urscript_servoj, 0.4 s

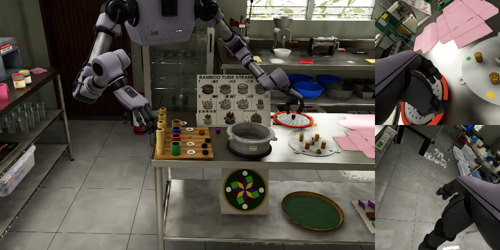R joints 11 30 122 48 -92 -11, 481 -310 333, 0 0 -100, 82 57 0, 96, tips 15 -12 123, 26 105 124, 5 106 125, -16 106 122, -40 102 103. L joints -25 48 92 6 -62 94, 306 633 124, 0 0 -100, -28 -96 0, 45, tips 15 -17 124, 23 -77 125, 5 -77 125, -11 -40 66, -27 -37 60. Torso joints 625. Base. Camera 1437 -664 806, -79 45 -43, 49 87 0
servoj([0.2002, 0.5289, 2.1327, 0.8379, -1.6078, -0.2007]) # right
rq_move(0) # right
set_thumb([0.015, -0.012, 0.123]) # right
set_index([0.026, 0.105, 0.124]) # right
set_middle([0.005, 0.106, 0.125]) # right
set_ring([-0.016, 0.106, 0.122]) # right
set_little([-0.040, 0.102, 0.103]) # right
servoj([-0.4439, 0.8339, 1.6119, 0.1070, -1.0860, 1.6394]) # left
rq_move(136) # left
set_thumb([0.015, -0.017, 0.124]) # left
set_index([0.023, -0.077, 0.125]) # left
set_middle([0.005, -0.077, 0.125]) # left
set_ring([-0.011, -0.040, 0.066]) # left
set_little([-0.027, -0.037, 0.060]) # left
set_torso([0.625])
set_base([0.000, 0.000, 0.0000])

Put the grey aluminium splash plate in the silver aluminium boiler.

servoj([0.2003, 0.5277, 2.1329, 0.8362, -1.6088, -0.2013]) # right
servoj([-0.4395, 0.8644, 1.3799, 0.1875, -1.0499, 1.8258]) # left
rq_move(137) # left
set_index([0.023, -0.076, 0.125]) # left
set_ring([-0.011, -0.040, 0.067]) # left
set_little([-0.027, -0.037, 0.059]) # left
set_base([0.000, 0.000, 0.0002])
